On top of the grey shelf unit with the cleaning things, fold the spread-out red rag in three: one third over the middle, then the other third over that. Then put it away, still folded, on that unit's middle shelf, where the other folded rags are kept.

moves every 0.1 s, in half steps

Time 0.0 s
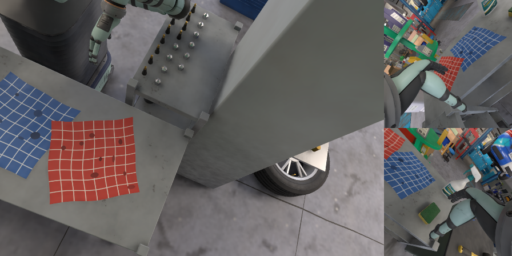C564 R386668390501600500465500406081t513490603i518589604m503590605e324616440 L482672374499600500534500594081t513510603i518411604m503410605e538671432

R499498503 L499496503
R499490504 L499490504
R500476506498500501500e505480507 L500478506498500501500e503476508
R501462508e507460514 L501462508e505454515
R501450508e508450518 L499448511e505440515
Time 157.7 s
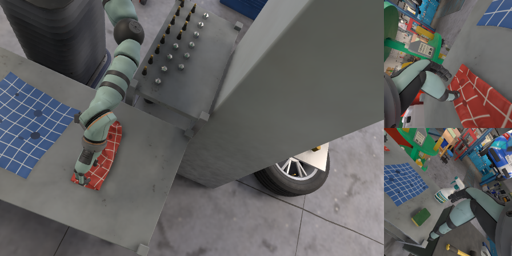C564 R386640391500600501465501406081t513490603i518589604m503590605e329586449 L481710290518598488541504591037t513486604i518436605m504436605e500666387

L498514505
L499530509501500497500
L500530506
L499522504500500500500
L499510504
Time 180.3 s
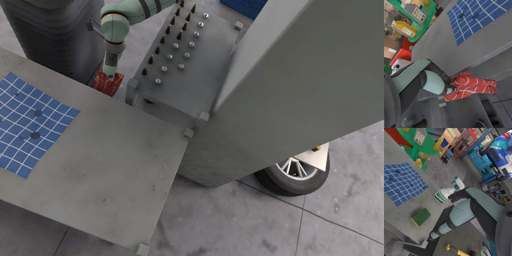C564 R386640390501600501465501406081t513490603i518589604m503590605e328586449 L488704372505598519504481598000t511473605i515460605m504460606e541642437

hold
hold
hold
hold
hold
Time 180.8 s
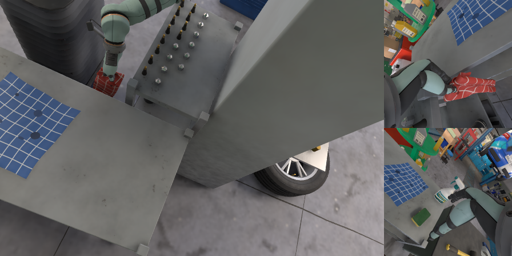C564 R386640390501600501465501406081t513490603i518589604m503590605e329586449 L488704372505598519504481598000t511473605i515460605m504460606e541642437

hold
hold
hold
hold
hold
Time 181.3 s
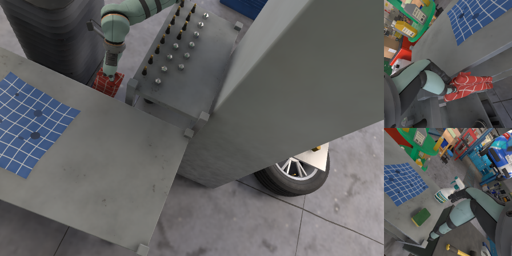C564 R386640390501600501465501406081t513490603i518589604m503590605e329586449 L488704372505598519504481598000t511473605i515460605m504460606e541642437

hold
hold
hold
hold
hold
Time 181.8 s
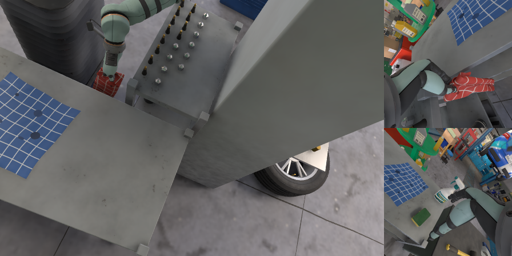C564 R386640390501600501465501406081t513490603i518589604m503590605e329586449 L488704372505598519504481598000t511473605i515460605m504460606e541642437

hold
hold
L496496482485496499500
L493498462470492500500
L493498454465492502500
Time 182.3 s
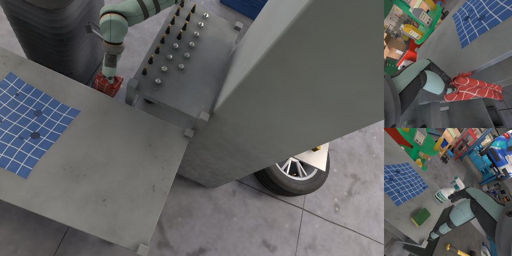C564 R386640390501600501465501406081t513490603i518589604m503590605e329586449 L488704368505600508501492600000t511473605i515459605m504460606e541642436

L494498451465492502500
L498498450466492499500
L501500447466492499500
L507500440466494499500e495534479
L510500437467494497500
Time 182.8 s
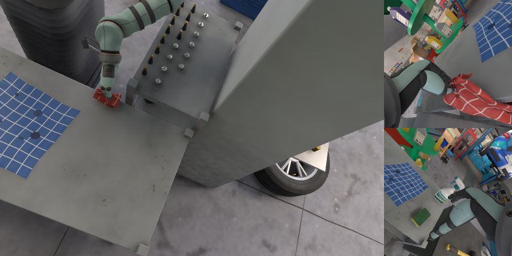C564 R386640390501600501465501406081t513490603i518589604m503590605e329586449 L488705351506597477494523597000t511473605i515459605m504460606e539646430

L510502437469494496500
L505504435472496497500
L498502433482500498500
L493502431495506498500
L492502427501508497500
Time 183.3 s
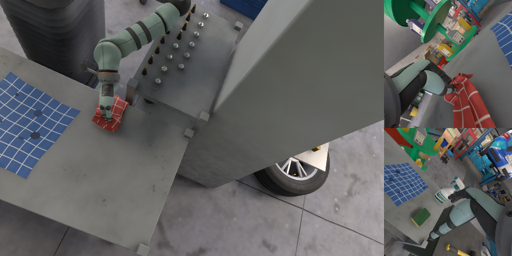C564 R386640390500600500465501406081t513490603i518589604m503590605e329586449 L489707332509591460494541591000t511472605i515459605m504460606e535662424

L491500425501508497500
L489500425501510497500
L487500424501510497500
L484500423501508497500
L482500428501508497500
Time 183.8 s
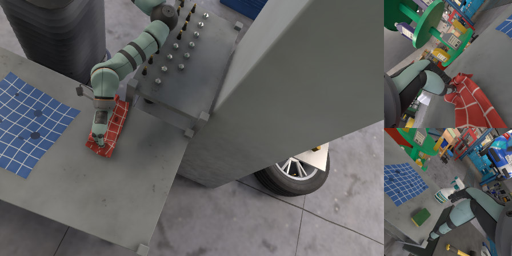C564 R386640390500600500465501406081t513490603i518589604m503590605e329586449 L486708310508592461503539592000t511472605i515459605m504460606e525668410

L487498456502506499500
hold
hold
hold
hold
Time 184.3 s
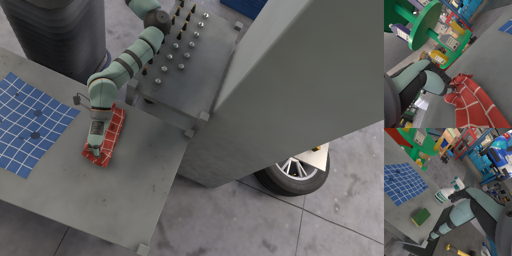C564 R386640391501600500465501406081t513490603i518589604m503590605e329586449 L485708304508592461505538592000t511472605i515459605m504460606e522669406

hold
L493504475
L492510452
L496514463507502495500
L500520487514504493500
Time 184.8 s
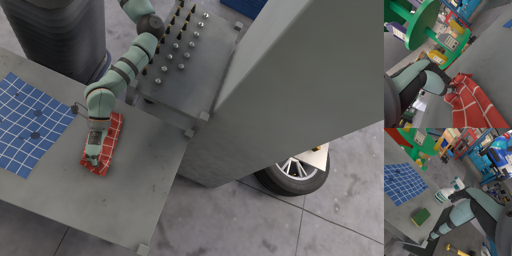C564 R386640390501600501465501406081t513490603i518589604m503590605e329586449 L484711297508593464506536593000t511472605i515459605m504460606e516671401

L500518500519506489500
L501514502523506488500
L499510503527506486500
L496506501527508486500
L496500501518506492500
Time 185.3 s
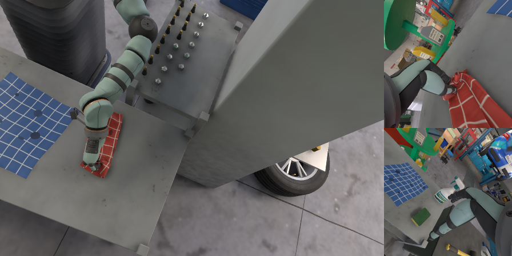C564 R386640391501600500465501406081t513490603i518589604m503590605e329586449 L484716297518597484515513598000t511473605i515459605m504460606e510668394

hold
hold
hold
L501496502504500499500t503483495i501508497m499503498
L498496501510500499500t502495498i502496501m499492500
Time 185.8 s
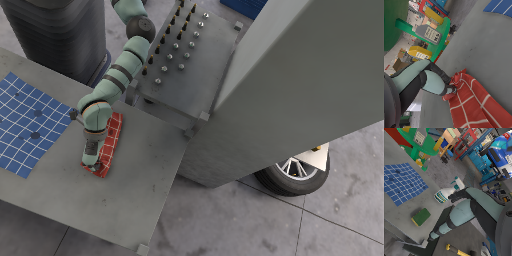C564 R386640391500600501465501406081t513490603i518589604m503590605e329586449 L484716297519597488516508598000t511473605i515459605m504460606e509667393

L496496501508500499500t501508499i502483502m499483501
L498492501506500500500t501513499i502478500m500475501
L499484503t501515500i501479499m500482500
L499474504t500508500i501488499m501491499
L499462504e505480496
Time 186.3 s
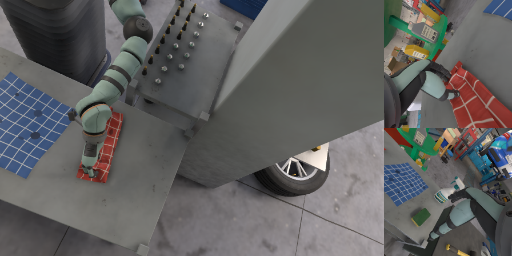C564 R386640390501600501465501406081t513490603i518589604m503590605e329586449 L484714297519598494516503599036t513485605i518436605m503436606e507666391

L498452505m500500499
L500452513
L502458518
L501474515
hold
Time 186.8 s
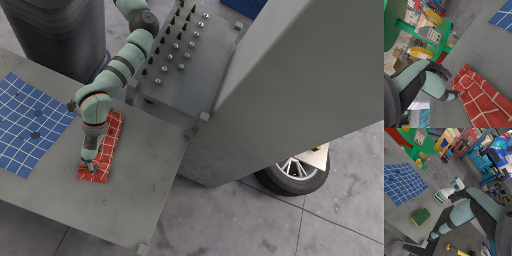C564 R386640390501600501465501406081t513490603i518589604m503590605e329586449 L484704299519598493516503599037t512486605i518436606m503436605e511660393

hold
hold
L503496539501500504500t500497500i500504500m500503500
L510494577501502510500t500496500i500503500m500501500
L512494591503504514500t501492499i500506499m500502500
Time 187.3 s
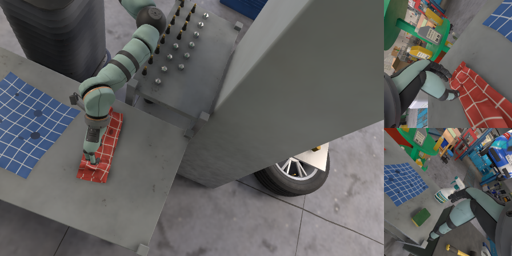C564 R386640390501600501465501406081t513490603i518589604m503590605e329586449 L485704307516599494517503599033t513484605i518438606m503438605e518658398

L512496591505504513500t500499500i500502500
L510498590506504513500t500495499i500505499m500503500
L507498588507504514500t500502500i500499500m500502500
L509496588505504515500t500501500m500501500
L510496583505504513500
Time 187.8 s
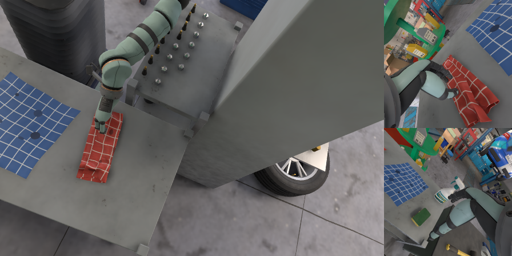C564 R386640390501600501465501406081t513490603i518589604m503590605e328586449 L488704331503600497520503598027t513480604i518441605m503440605e532642415

L504498556
L502498523503502503500
L499498504
hold
L499496496
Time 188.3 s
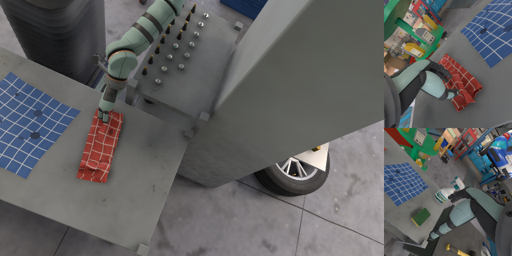C564 R386640390501600501465501406081t513490603i518589604m503590605e329586449 L489704337500600499521501598028t513481604i518440605m503440605e532635419

L496492463499496498500
L494490428499492496500
L491492412498492494500
L488496411498492494500
L488498415498492494500
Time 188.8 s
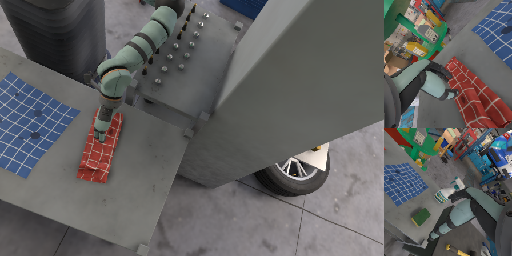C564 R386640390500600501465501406081t513490603i518589604m503590605e329586449 L487703319503600499516501599028t513481604i518440605m503440605e526652407

L487500420498494494500
L486510422498494494500
L487522424
L490530440497496497500
L493534460
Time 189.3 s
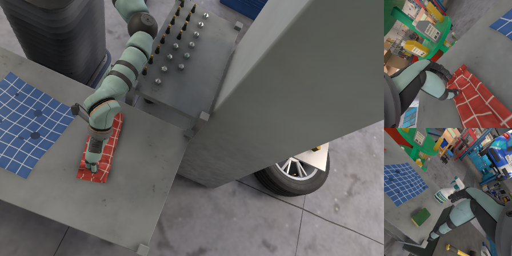C564 R386640390501600500465501406081t513490603i518589604m503590605e329586449 L484708298506600499512500599028t513481604i518440605m503440605e509663392

L495534480
L497532492
L500526500
L501518502
L499508503
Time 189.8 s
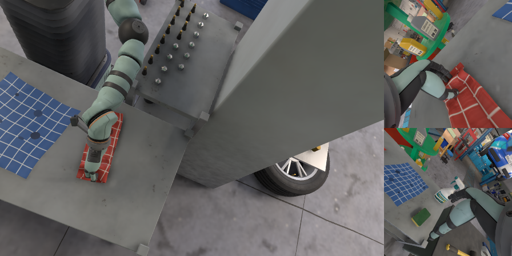C564 R386640391500600500465501406081t513490603i518589604m503590605e329586449 L484717294506600498511501599028t513481604i518440605m503440605e504667389

hold
hold
hold
Lt500496500i500504500m500505500
hold
hold
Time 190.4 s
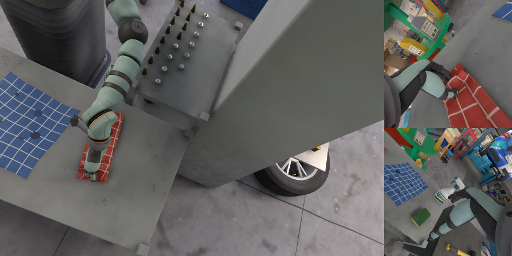C564 R386640391501600501465501406081t513490603i518589604m503590605e329586449 L484717294506600498511501599023t513479604i518443605m503443605e503667389

L499500504497500499500t500496500i500504500m500505500
Lm500505500
L499500504500500500500t500497500i500503500m500505500
Lt500497500i500504500m500505500
L501500502498500501500t500496500m500505500
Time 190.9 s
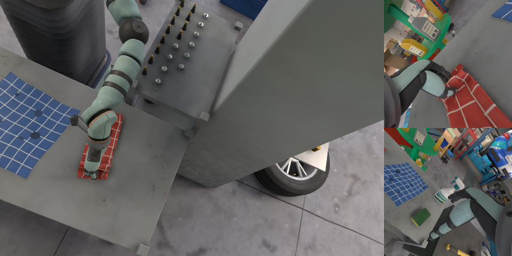C564 R386640391501600500465501406081t513490603i518589604m503590605e329586449 L484717294506600497511502599014t512475604i518447605m503450605e504667390

Li500503500m500505500
Lt500496500i500503500m500505500
Lt500496500i500503500m500505500
L499498504t500495500i500503501m500506500
L499496504t501495500i500504501m500506500
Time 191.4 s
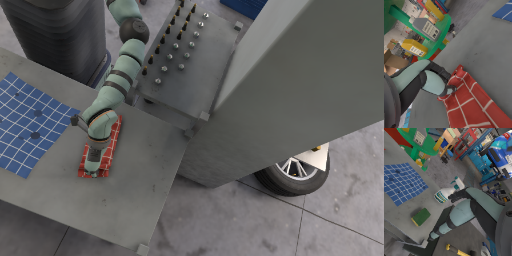C564 R386640391501600501465501406081t513490603i518589604m503590605e329586449 L484717294506600496511503599005t512472605i518452605m503456606e505667390

L499494503t501494500i500505500m500506499
L499496503i500507499m500503498
L499498504498500501500t500497499i500507498
Li500507498
Lt500490497i499504498m501505498
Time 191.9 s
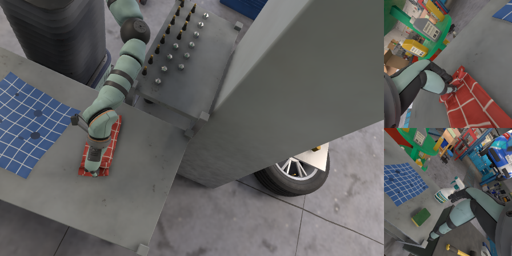C564 R386640390501600501465501406081t513490603i518589604m503590605e329586449 L484716294506600495511504599002t513472606i518457606m503458606e505667390

L499496503t501484496i499506498m501506498
L499494503t502480494i499509496m501508497
L499486503t501480493
L499472504
L501454510494508508500t501480493i498510496
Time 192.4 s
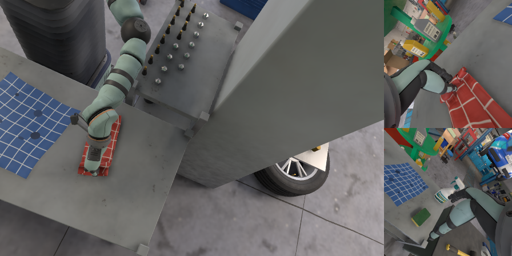C564 R386640390501600501465501406081t513490603i518589604m503590605e329586449 L484714294506600495511504599001t513471606i519457606m503458607e506666391

L505438520489516517500
L506420530486518520500e554468534
L507410538484518520500
L506406540484520522500
L506408540486520522500
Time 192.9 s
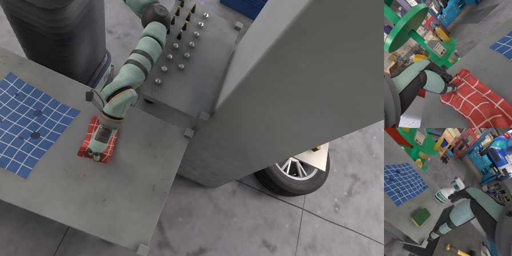C564 R386640391501600501465501406081t513490603i518589604m503590605e329586449 L485694302487598483525520595001t513471606i519457606m503458607e520658401

L506410540486518520500
L502410542486518520500
L501410546484518520500
L502414550484518520500
L503416558486518520500
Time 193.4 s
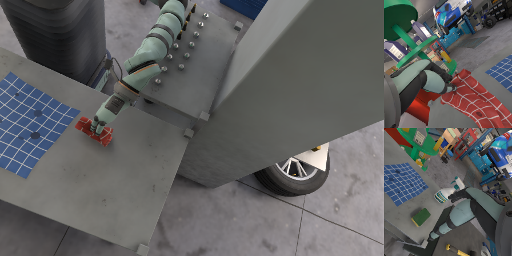C564 R386640390501600501465501406081t513490603i518589604m503590605e328586449 L486670313466590473535539586001t513470606i519456606m503458607e531649413

L502422567486518520500
L499436577486518520500e529522553
L500450587488516519500
L503470594493518511500
L503486601501518504500
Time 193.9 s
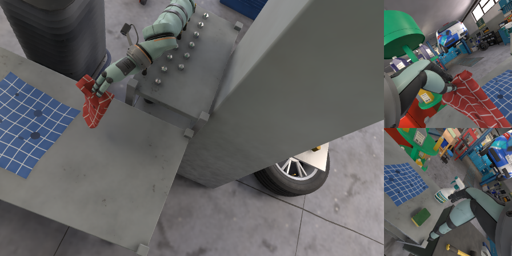C564 R386640390501600501465501406081t513490603i518589604m503590605e328587449 L485655333449580470540553574001t513470606i519456606m503458607e539655429

L501496606504518501500
L499496606504520499500e513530561
L501498601504518501500
L503500594506514500500
L505504587506512500500
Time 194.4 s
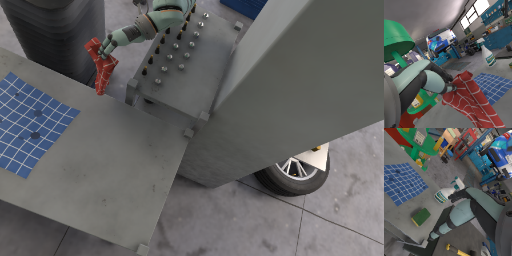C564 R386640391501600501465501406081t513490603i518589604m503590605e328586449 L486655361445581481551551569001t514470606i519456606m503458607e542663447

L505504583504512501500
L506506578504512499500
L506508572504512499500
L505504545
hold
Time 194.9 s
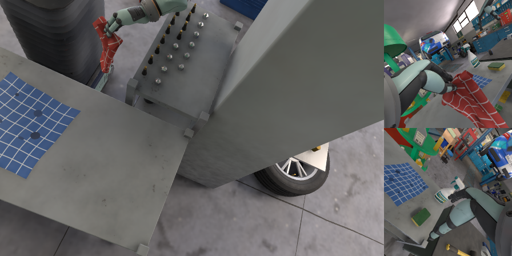C564 R386640391501600501465501406081t513490603i518589604m503590605e328586449 L487657379444582488557549566001t514470606i519456606m503458607e541669459

hold
hold
L499498503502500499500
hold
hold
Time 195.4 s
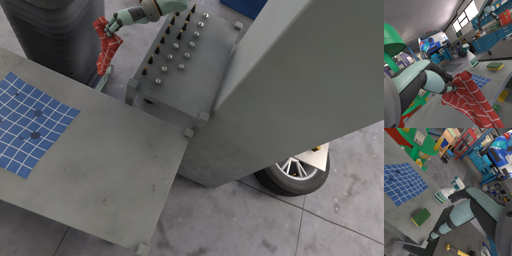C564 R386640390501600501465501406081t513490603i518589604m503590605e328586449 L487658379444582489557548566001t514470606i519456606m503458607e541669459

hold
hold
L499496503
hold
hold
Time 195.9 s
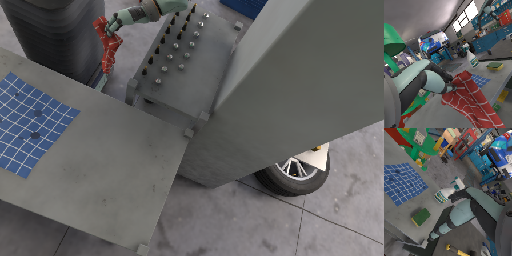C564 R386640390501600501465501406081t513490603i518589604m503590605e328586449 L487658379444582489557548566001t514470606i519456606m503458607e541669459

hold
hold
hold
hold
hold
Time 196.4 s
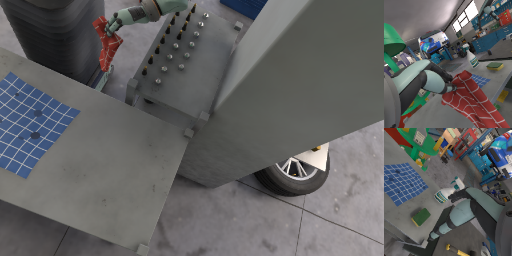C564 R386640390501600501465501406081t513490603i518589604m503590605e328586449 L487658379444582489557548566001t514470606i519456606m503458607e541669459

hold
hold
hold
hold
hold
